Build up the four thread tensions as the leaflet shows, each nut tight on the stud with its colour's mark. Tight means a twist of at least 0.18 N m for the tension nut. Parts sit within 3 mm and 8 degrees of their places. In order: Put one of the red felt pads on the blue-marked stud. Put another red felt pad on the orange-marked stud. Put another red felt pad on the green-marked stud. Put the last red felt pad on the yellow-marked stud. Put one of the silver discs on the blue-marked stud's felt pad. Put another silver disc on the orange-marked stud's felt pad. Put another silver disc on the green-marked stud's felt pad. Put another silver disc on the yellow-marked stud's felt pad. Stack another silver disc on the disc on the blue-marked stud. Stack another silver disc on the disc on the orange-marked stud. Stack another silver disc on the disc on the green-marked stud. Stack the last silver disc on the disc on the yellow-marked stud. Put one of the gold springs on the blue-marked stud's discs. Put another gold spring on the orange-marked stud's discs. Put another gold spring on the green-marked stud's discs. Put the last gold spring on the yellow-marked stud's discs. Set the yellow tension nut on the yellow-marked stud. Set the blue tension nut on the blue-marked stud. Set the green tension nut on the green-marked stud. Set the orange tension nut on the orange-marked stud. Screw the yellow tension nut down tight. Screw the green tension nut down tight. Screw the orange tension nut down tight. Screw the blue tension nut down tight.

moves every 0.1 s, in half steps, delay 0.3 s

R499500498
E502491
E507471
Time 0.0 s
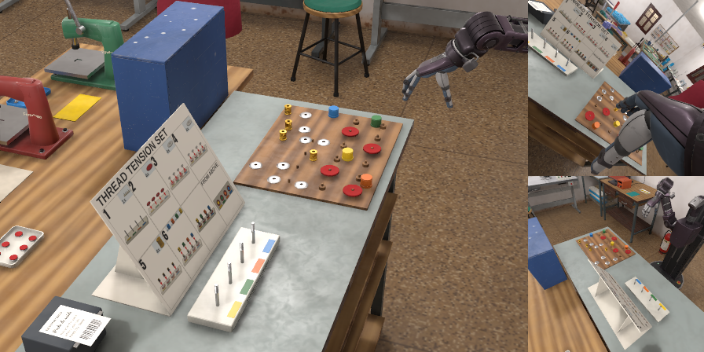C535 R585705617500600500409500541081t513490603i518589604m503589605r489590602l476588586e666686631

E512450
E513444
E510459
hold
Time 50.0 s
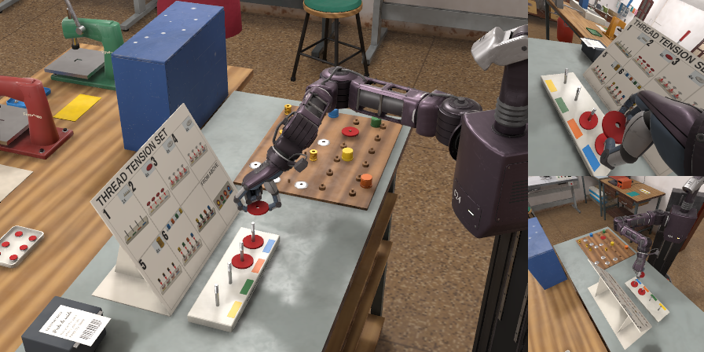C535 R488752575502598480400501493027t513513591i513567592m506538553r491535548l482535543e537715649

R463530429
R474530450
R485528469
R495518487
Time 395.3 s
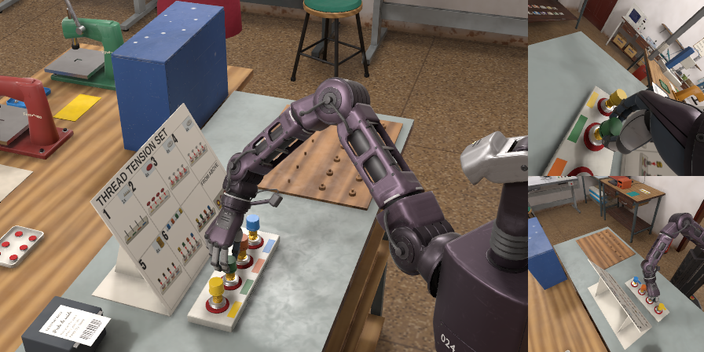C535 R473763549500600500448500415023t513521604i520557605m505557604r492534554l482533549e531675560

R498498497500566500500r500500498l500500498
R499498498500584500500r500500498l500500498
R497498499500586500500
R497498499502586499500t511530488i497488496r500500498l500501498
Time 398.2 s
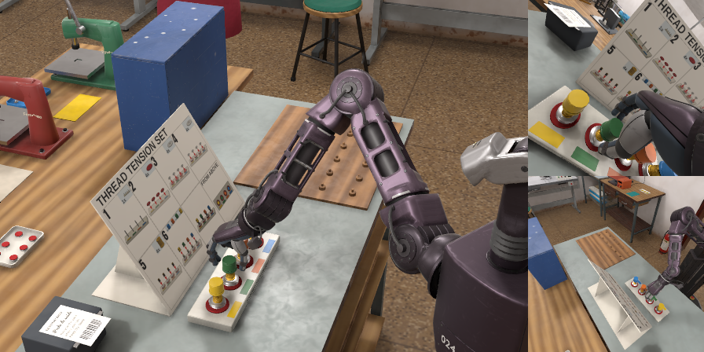C535 R473763549500600500408500539047t513508605i520569605m505568605r492534555l482533550e538672561

R499500498500472500500
R499500498500444500500
R502498499500432500500
R503498498500436500500
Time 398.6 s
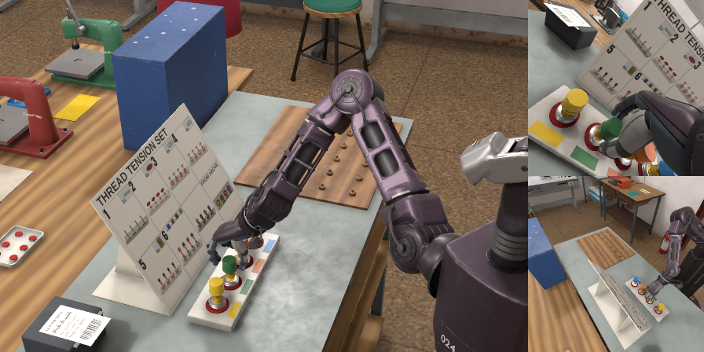C535 R473763549500600500407500537045t513510605i520568605m505568606r492534555l482533550e538672561

R501498497499460498500
R501500497499484498500
R501500497
Rt500506500i500494500m500494500
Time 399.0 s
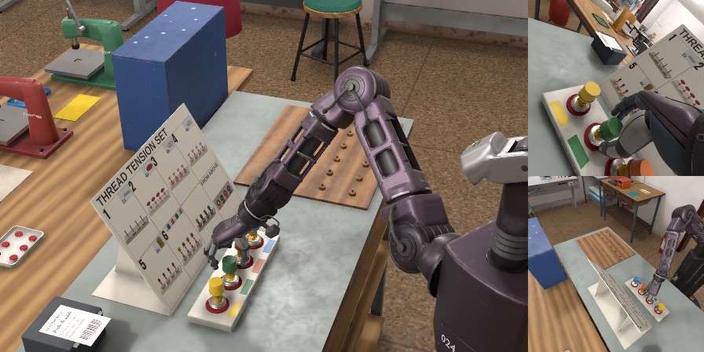C535 R473763549500600500400500490045t513510605i520568605m505568606r492534555l482533550e540669560

Rt500512500i500488500m500488500
Rt500512500i500488500m500488500
Rt500510500i500494500m500494500
Rt500499500
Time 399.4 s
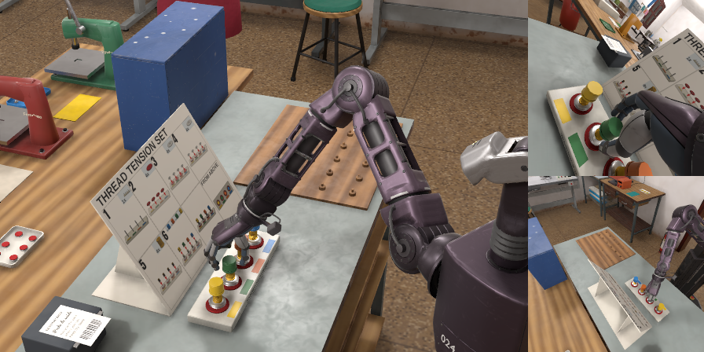C535 R473763549500600500401500488039t513513605i520565606m505565606r492534555l482533550e539669560

Rt501511497i499493498m500494497r500500499l500500499
Rt502523492i498487496m500488495r500500497l500500498
Rt503531487i498483494m500484493l501500498
R501498497501506502500l501500498
R499498498501534502500t503531487i498483494m499483493r500500498l501500498
R498498497500562500500r500500498e496508505
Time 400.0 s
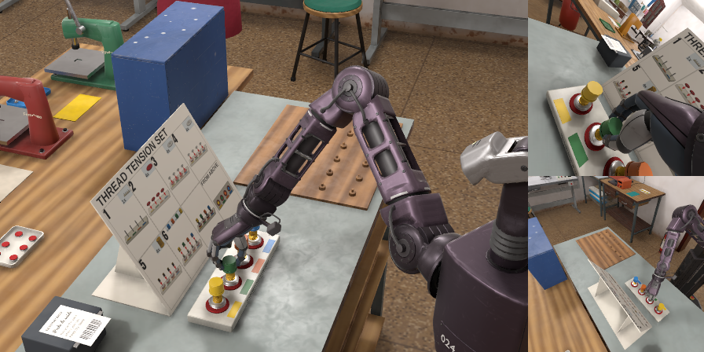C535 R473763549501600500401501489022t513522604i520556605m505556605r492534553l482533549e539669560

R499498498500578500500t505531487r500500498l500500498
R500498500500576500500t509529488i496486495m500485493r500500498l500500498
R501498502502548499500t513526490i496489496m500486494r500500498
R503498501t516523492i497491497m500488495r500501498l500501498
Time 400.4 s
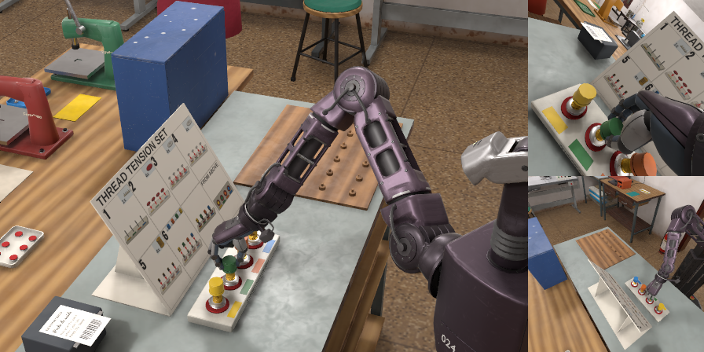C535 R473763548500600500402500519020t507522604i522554605m504556605r492534551l483533547e540671561

Rt517521493i498492497
Rt518520494i498492498m499488496r500501499
R503498501500502500500t513515496i498494498m499491497
Rt504505499i499497499m499497499
